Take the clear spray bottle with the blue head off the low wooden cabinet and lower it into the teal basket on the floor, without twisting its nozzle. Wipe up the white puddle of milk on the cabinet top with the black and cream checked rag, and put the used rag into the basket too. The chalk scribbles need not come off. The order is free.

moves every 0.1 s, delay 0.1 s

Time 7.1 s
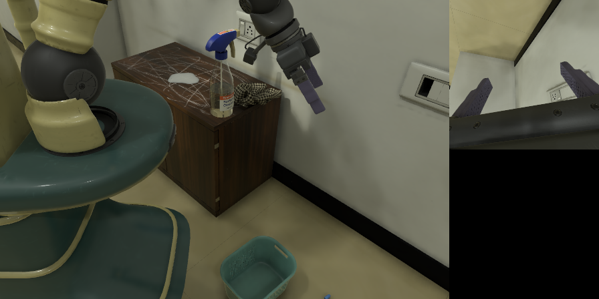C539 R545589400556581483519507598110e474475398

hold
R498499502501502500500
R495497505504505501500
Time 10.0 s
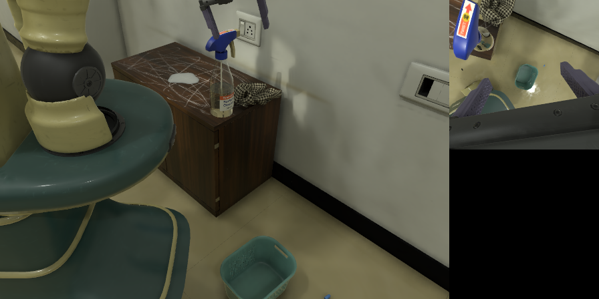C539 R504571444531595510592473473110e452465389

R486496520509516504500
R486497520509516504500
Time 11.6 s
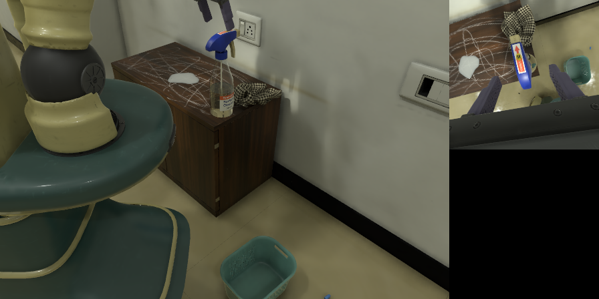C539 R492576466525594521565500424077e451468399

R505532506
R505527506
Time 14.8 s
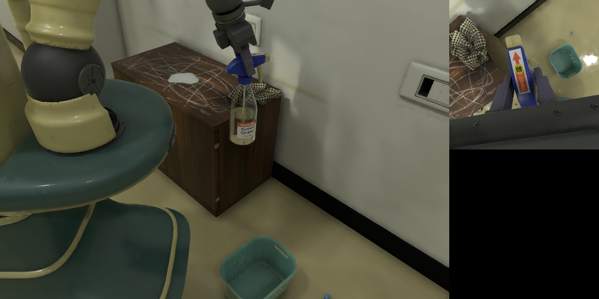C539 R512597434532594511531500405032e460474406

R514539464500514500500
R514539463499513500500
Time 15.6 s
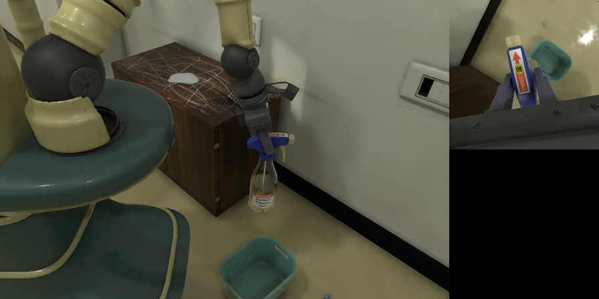C539 R525632403533594498491500400032e491502422

R513540466499512500500
R512540469500511500500
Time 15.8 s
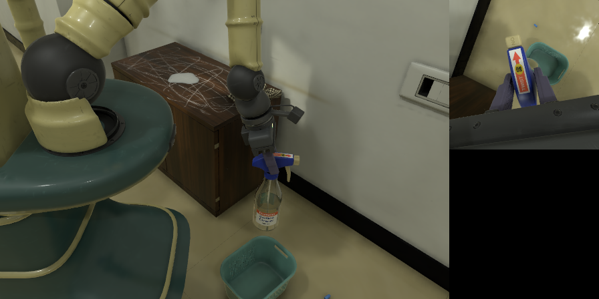C539 R528641396533594494482500402032e500511422

R508537477500508500500
R505531487500505500500
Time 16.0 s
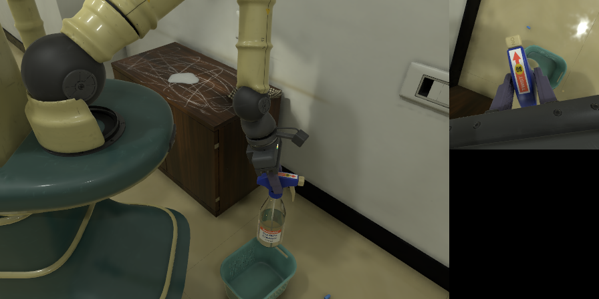C539 R530650391533594492476500403032e507521421

R502518494
R500505498500501500500
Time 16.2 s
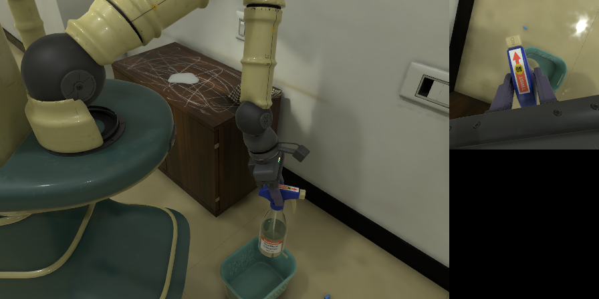C539 R531654389532594491474500404032e508524421

hold
hold
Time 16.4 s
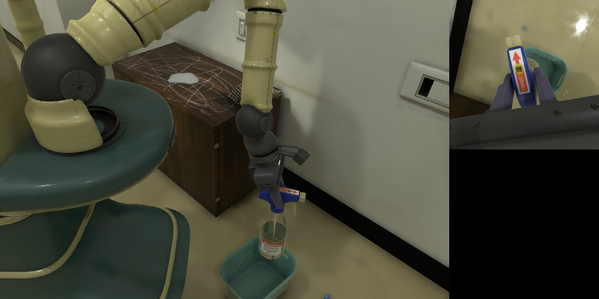C539 R530655389532594491473500404032e509526421

hold
hold
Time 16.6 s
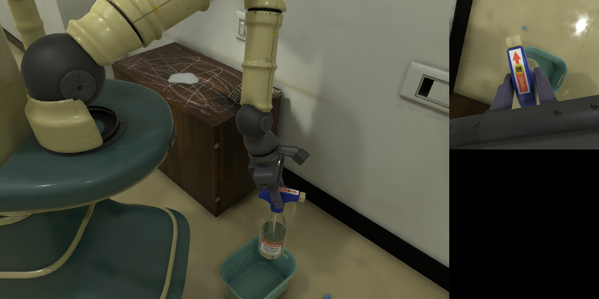C539 R530655389532594491473500404032e509526421

R499511500
R498524500
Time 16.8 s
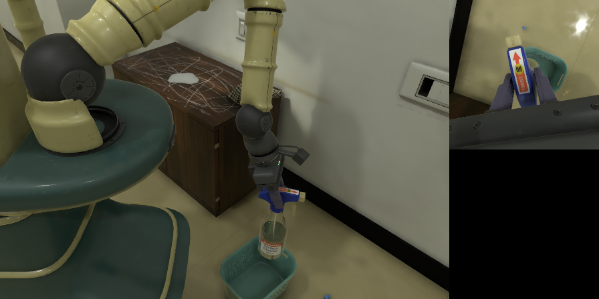C539 R530656389532594491473500404032e510528422

R497536500
R498541500e507546507
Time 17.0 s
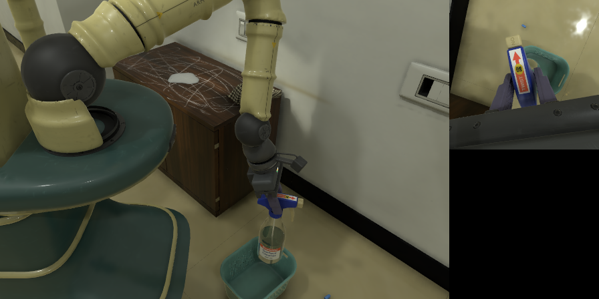C539 R530664389532594491473500404032e512536423

R499544500e504549508
R499543501
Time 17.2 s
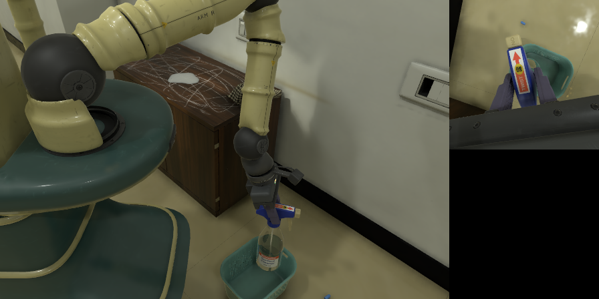C539 R530672389532594491473500404032e512541424

R499537501
R499530500
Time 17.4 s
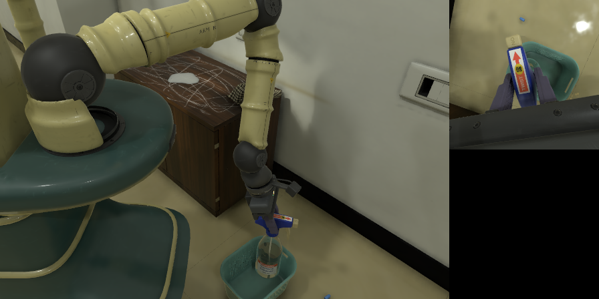C539 R529683389532594491473500404032e513556426

R500521500
R500515500
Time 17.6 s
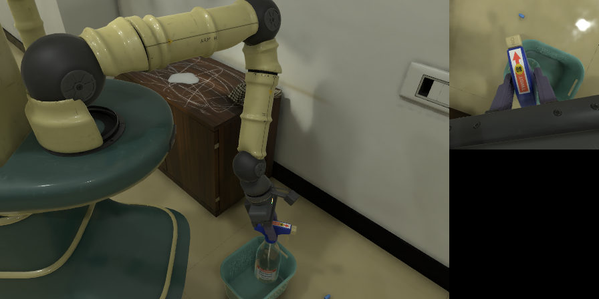C539 R530688389532594491473500404032e513561425

R500507500
hold
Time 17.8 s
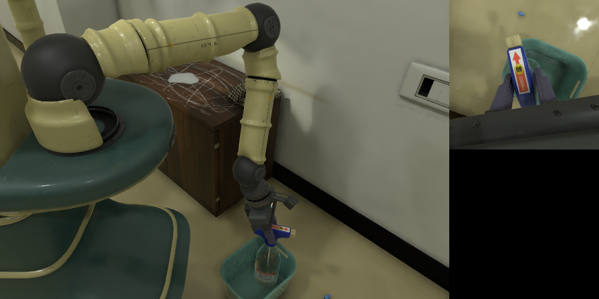C539 R530691389532594491473500404032e513563425

hold
hold
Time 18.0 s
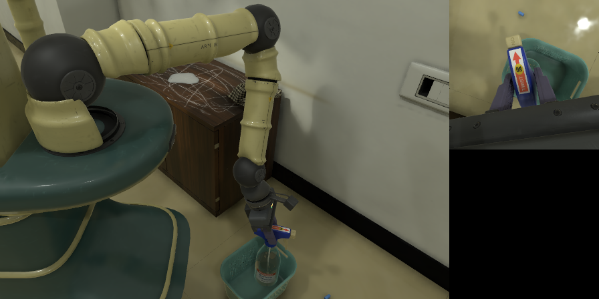C539 R530690389532594491473500404032e513563425

hold
R500499500500500500534
